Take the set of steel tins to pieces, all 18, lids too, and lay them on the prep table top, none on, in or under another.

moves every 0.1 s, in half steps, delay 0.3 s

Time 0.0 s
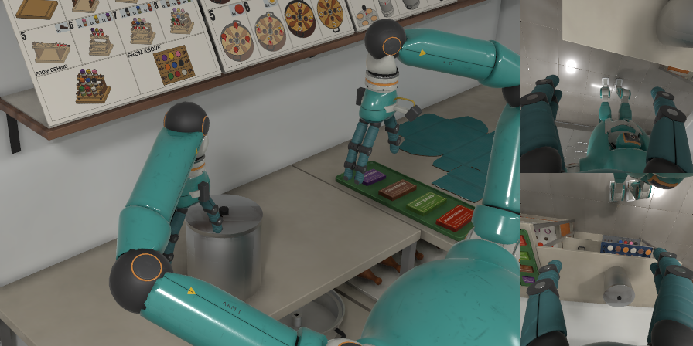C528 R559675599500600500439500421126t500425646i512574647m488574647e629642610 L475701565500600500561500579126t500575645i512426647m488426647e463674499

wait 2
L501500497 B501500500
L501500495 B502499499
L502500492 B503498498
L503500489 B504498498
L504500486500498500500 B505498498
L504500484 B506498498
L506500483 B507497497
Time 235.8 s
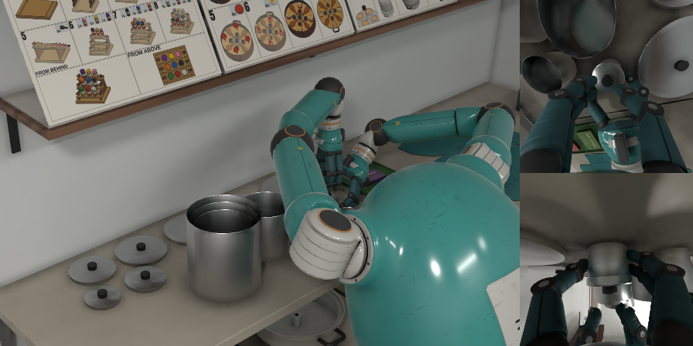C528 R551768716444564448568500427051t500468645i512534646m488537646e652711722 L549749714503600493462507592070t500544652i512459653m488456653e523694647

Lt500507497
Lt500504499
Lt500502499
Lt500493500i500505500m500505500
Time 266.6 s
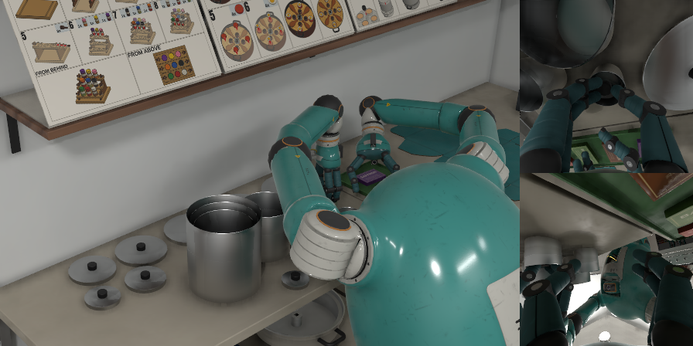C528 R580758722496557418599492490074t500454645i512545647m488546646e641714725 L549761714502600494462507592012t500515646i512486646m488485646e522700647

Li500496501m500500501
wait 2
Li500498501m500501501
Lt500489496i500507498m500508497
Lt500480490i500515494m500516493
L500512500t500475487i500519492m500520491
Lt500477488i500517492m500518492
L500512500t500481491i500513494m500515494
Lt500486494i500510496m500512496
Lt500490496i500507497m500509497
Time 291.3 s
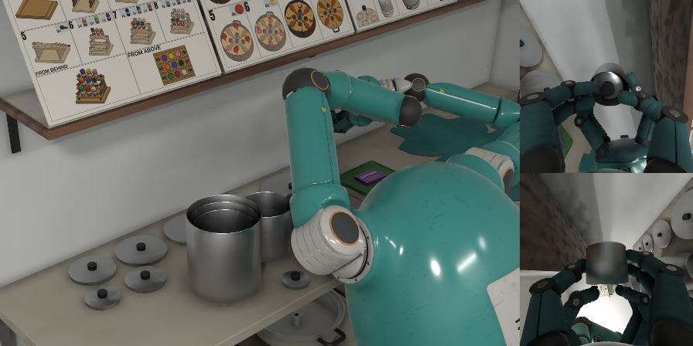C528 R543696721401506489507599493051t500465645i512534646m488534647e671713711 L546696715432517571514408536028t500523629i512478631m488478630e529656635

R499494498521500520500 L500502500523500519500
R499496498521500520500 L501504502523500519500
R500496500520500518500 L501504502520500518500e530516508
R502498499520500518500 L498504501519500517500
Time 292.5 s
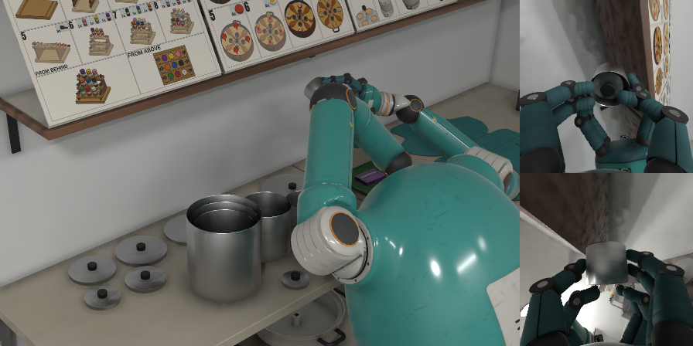C528 R543692721405474484470590533051t500465645i512534646m488534647e657749707 L546696715436461566549413497028t500523629i512478631m488478630e543667641

R500498500506500506500 L500502500506500506500
R500500500505500504500 L498502501505500504500
R500500500504500502500 L498500501504500502500
hold
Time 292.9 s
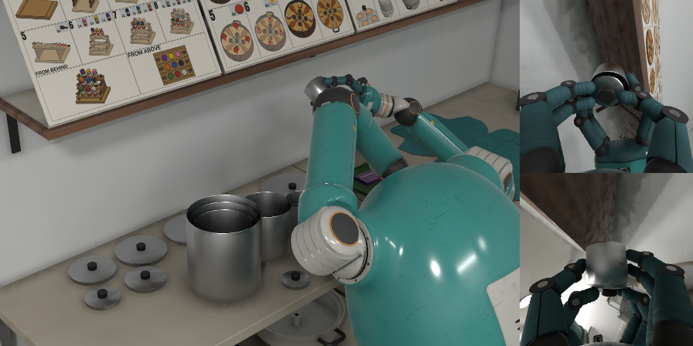C528 R544692721406470482466586538051t500465645i512534646m488534647e654753706 L546696715438454564554416492028t500523629i512478631m488478630e545669641

L500500500
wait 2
Lt500494500i500505500m500505500
hold
Li500505500
Lt500502500i500505500m500505500
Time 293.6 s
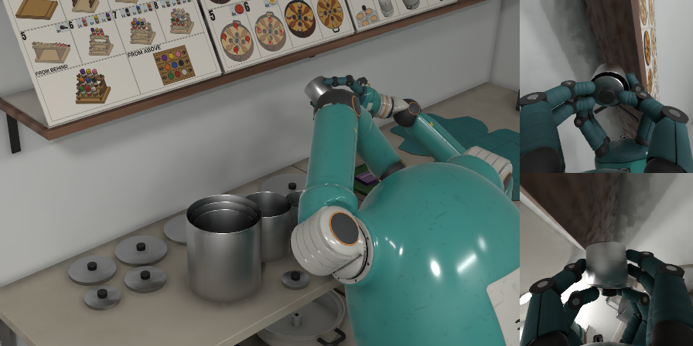C528 R544692721407469482465585539051t500465645i512534646m488534647e653754705 L546696715439453563555417491028t500523629i512478631m488478630e545670642

Li500505500m500505500
Li500505500
Lt500501500i500505500m500505500
Li500505500m500505500
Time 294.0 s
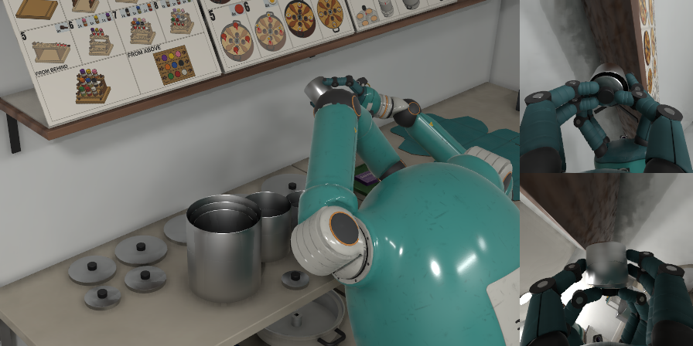C528 R544692721406469482465585539051t500465645i512534646m488534647e653754705 L546696715439453563555417491018t500519630i512484631m488484630e545670642

Li500505500m500505500
Li500505500m500499500
Lt500493497i500502498m500502498
Lt500487494i500506496m500506496
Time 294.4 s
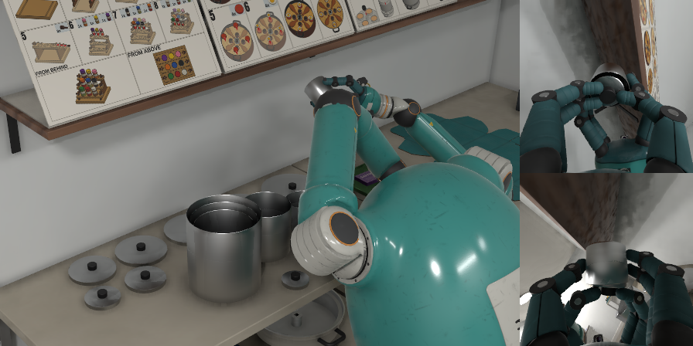C528 R544692721407469482465585539051t500465645i512534646m488534647e653754705 L546696715439453563555417491016t500522630i512489631m488489631e545670642

Lt500485493i500508494m500510495
Lt500489495m500509495
Li500510494m500511495
Lm500511494
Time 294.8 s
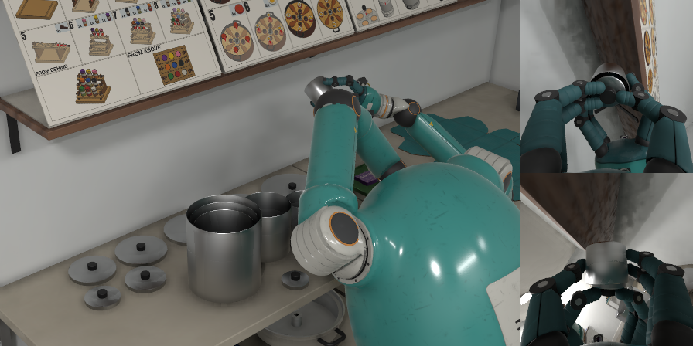C528 R544692721407469482465585539051t500465645i512534646m488534647e653754705 L546696715439453563555417491013t500519629i512490631m488488631e545670642

hold
hold
hold
R502500499496500498500 L500500500496500498500
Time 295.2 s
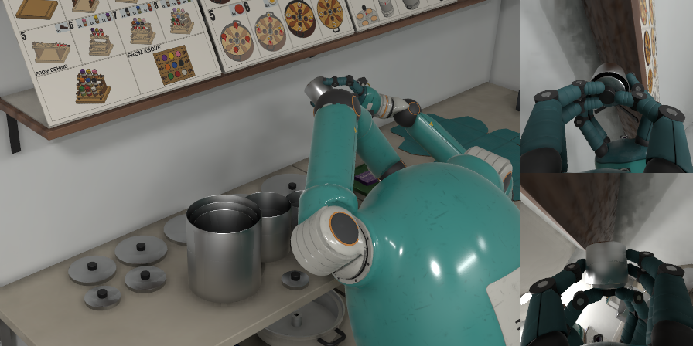C528 R544692721406469482465585539051t500465645i512534646m488534647e653754705 L546696715439453563555417491012t500518629i512490631m488488631e545670642

R502500499494500494500 L501500497492500495500
R502502499492500491500 L501498497490500492500
R500502500489500490500 L502498499489500490500
R498502501485500486500 L502498499485500486500
R498504501481500483500 L502498499481500483500
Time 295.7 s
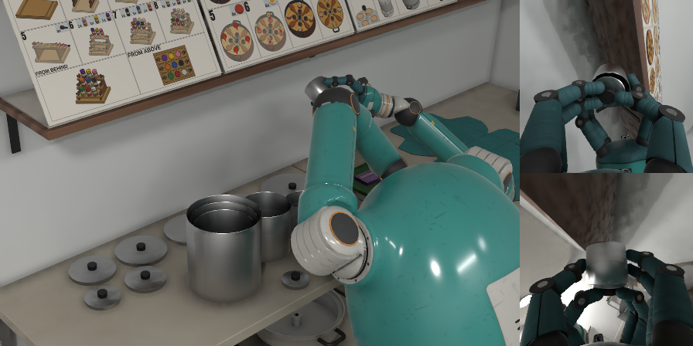C528 R544692720405472483468588536051t500465645i512534646m488534647e656751706 L546696715437458565551414495012t500518629i512490631m488488631e544668641

R500504500481500483500 L502496499481500483500
R500504500481500483500 L502496499481500483500
R501502502481500483500 L500496500481500483500
R499502503480500482500 L499496498481500483500
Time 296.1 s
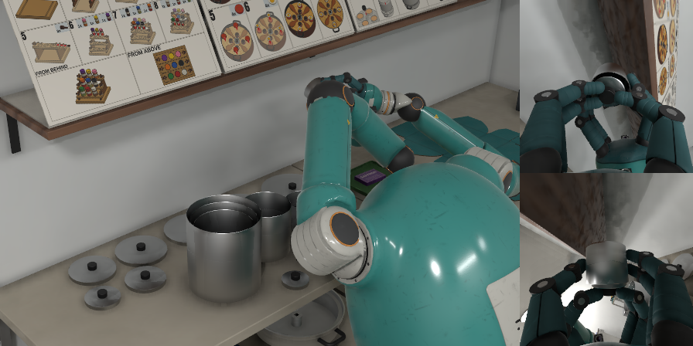C528 R544693721403481486479595524051t500465645i512534646m488534647e662741709 L546696715433474570541409506012t500518629i512490631m488488631e540663639

R498504501482500481500 L500496500482500481500e481478488
R499504498483500482500 L502496499482500481500t500490496i500511493m500512493
R502504499481502483500 L502496499481502483500
R500504500480502482500 L502498499481502483500
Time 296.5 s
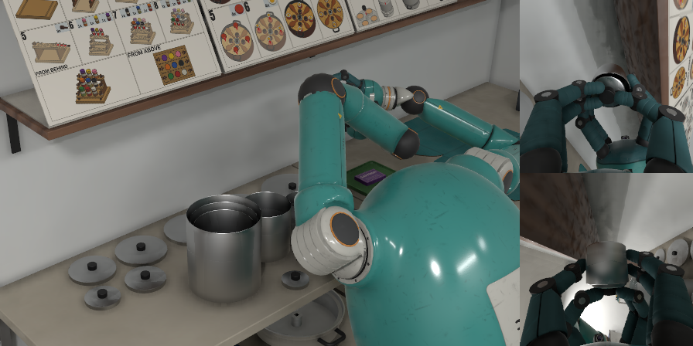C528 R543694721401493488492599510051t500465645i512534646m488534647e668727711 L546696715431494572529406519012t500518629i512490631m488488631e535659637

R500504500480500482500 L500498500480500482500
R502506499481500483500 L500502500480500482500
R502512499483500482500 L501504497481500483500
R502516499483500482500 L504506495481500483500
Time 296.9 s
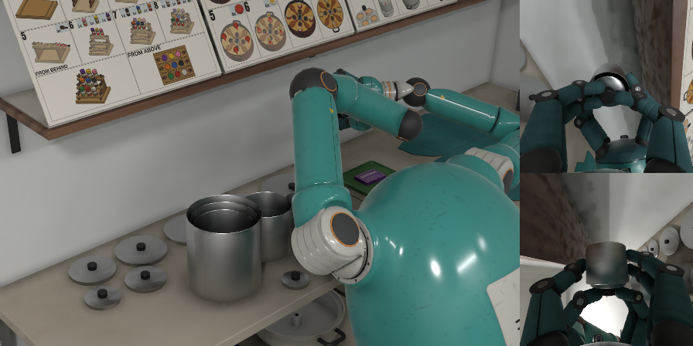C528 R544695721401505489505600495051t500465645i512534646m488534647e671715711 L547696715432514572516407533012t500518629i512490631m488488631e530656635

R503518498481500483500 L508508493481500483500
R503522498480500482500 L509512492481500483500
R502526499480500482500 L510512489482500481500
R502530499481500483500 L512512488482500481500
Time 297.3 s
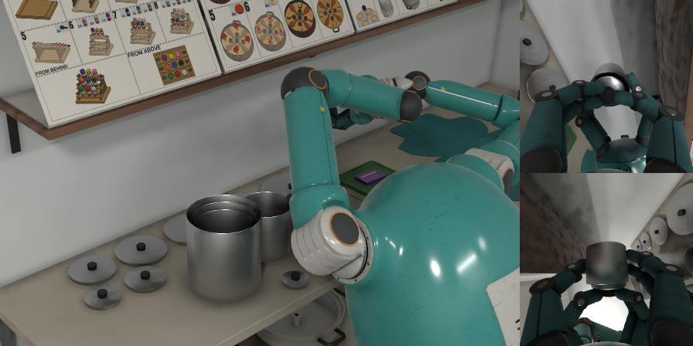C528 R544699721402516487518596481051t500465645i512534646m488534647e672707711 L548698714435532568505412546012t500518629i512490631m488488631e526656634

R503532498481500483500 L512514488481500483500
R505534497482500481500 L512516488481500483500
R505536497483500482500 L512516488481500483500
R503538498481500483500 L512516488480500482500t500490497
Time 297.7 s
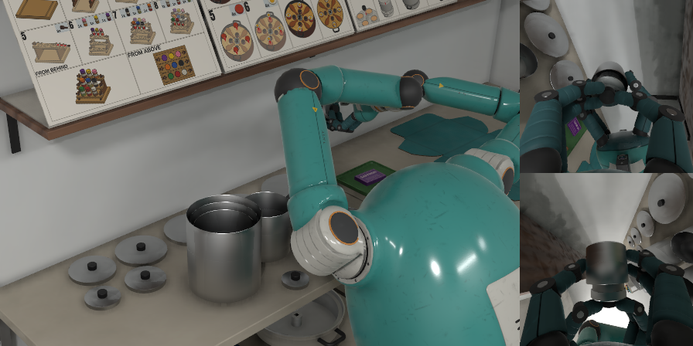C528 R545705720405526484530589467051t500465645i512534646m488534647e672701710 L550701711440550562493419559012t500518629i512490631m488488631e524657634

R503538498481500483500 L510516489480500482500
R504542495482498481500 L507516491481500483500
R504544495480500482500 L506518494481500483500
R505544497481500483500 L506520494480500482500
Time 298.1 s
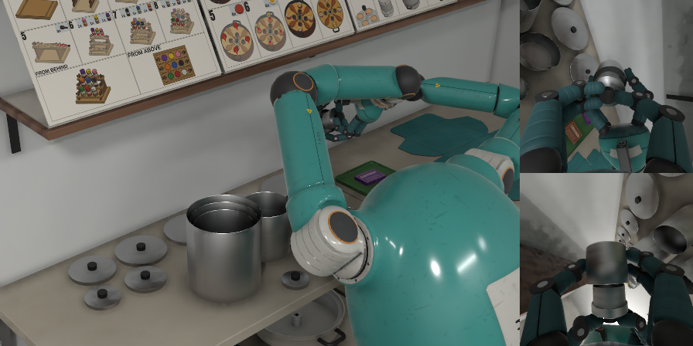C528 R546714720409536480541579455051t500465645i512534646m488534647e671697711 L553705708448567554483431570012t500518629i512490631m488488631e521659635

R505544497483500482500 L507520496480500482500
R504546495480500482500 L504522500481500483500
R505546497480500482500 L506526499483500482500
R505546497483500482500 L509528499483500482500
